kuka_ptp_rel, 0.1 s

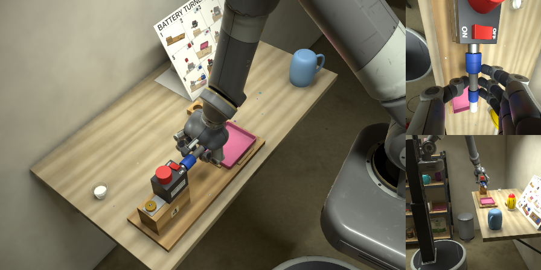R joints -5 39 -4 129 9 -7 6, 536 -6 155, 30 -5 -95, 94 -16 30, 15, tips 0 -20 173, 30 22 177, 0 19 177, -30 22 177. Torso joints 985. Base. Camera 139 567 1056, 35 -53 -77, -85 -52 -3

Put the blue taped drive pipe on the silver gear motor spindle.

PTP_REL {A1 -0.39, A2 0.03, A3 -0.13, A4 -0.02, A5 0.20, A6 0.01, A7 0.09}
GRIP(0.3)
SET_base({forward 0.0, left 0.0, turn_left -0.06})
